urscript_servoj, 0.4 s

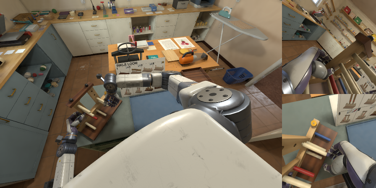R joints 48 32 -67 99 56 -81 134, 503 -49 1018, -8 72 -69, 27 -65 -71, 25, tips 15 27 124, 21 67 125, 4 66 125, -13 68 122, -27 69 109. L joints -1 17 -16 83 -50 18 149, 559 116 995, 39 -91 -11, -92 -39 -2, 16, tips 18 -32 124, 21 -63 127, 4 -63 126, -13 -62 122, -27 -59 108. Torso joints 911. Base. Camera 104 -44 1611, 45 -34 -82, -61 -79 0
servoj([0.8465, 0.5587, -1.1780, 1.7251, 0.9843, -1.4158, 2.3451]) # right
rq_move(189) # right
set_thumb([0.015, 0.027, 0.124]) # right
set_index([0.021, 0.067, 0.125]) # right
set_middle([0.004, 0.066, 0.125]) # right
set_ring([-0.013, 0.068, 0.122]) # right
set_little([-0.027, 0.069, 0.109]) # right
servoj([-0.0114, 0.2956, -0.2737, 1.4462, -0.8715, 0.3150, 2.6032]) # left
rq_move(212) # left
set_thumb([0.018, -0.032, 0.124]) # left
set_index([0.021, -0.063, 0.127]) # left
set_middle([0.004, -0.063, 0.126]) # left
set_ring([-0.013, -0.062, 0.122]) # left
set_little([-0.027, -0.059, 0.108]) # left
set_torso([0.911])
set_base([0.000, 0.000, 0.0000])

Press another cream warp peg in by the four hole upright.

servoj([0.8551, 0.5458, -1.1750, 1.7040, 0.9871, -1.4139, 2.3363]) # right
set_index([0.022, 0.067, 0.126]) # right
set_middle([0.004, 0.066, 0.124]) # right
set_ring([-0.013, 0.067, 0.122]) # right
set_little([-0.027, 0.070, 0.110]) # right
servoj([-0.0171, 0.2621, -0.2466, 1.4109, -0.8542, 0.3523, 2.5844]) # left
rq_move(252) # left
set_thumb([0.019, -0.061, 0.112]) # left
set_index([0.020, -0.041, 0.119]) # left
set_middle([0.005, -0.054, 0.122]) # left
set_ring([-0.012, -0.057, 0.120]) # left
set_base([0.000, 0.000, -0.0003])
